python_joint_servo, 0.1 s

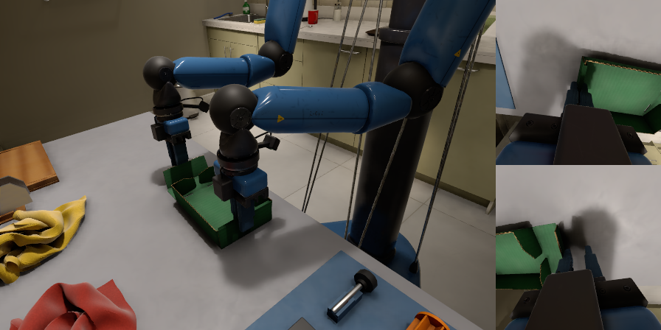R joints 3 9 92 8 -99 -3, 502 -205 832, 5 14 -99, 3 -99 -14, 26. L joints -19 14 86 0 -100 21, 499 70 834, 1 0 -100, 2 -100 0, 7. Torso joints 715. Base. Camera 721 436 1229, -47 -71 -53, -81 58 -6
right.servo_j([0.050, 0.163, 1.598, 0.146, -1.721, -0.054])
right.gripper.move(0.026)
left.servo_j([-0.335, 0.245, 1.504, -0.005, -1.740, 0.359])
left.gripper.move(0.007)
torso.move(0.715)
base.move(0.000, 0.000, 0.000)

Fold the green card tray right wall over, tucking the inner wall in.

right.servo_j([0.102, 0.208, 1.513, 0.308, -1.754, -0.079])
left.servo_j([-0.335, 0.241, 1.469, 0.001, -1.711, 0.358])
left.gripper.move(0.005)
torso.move(0.714)
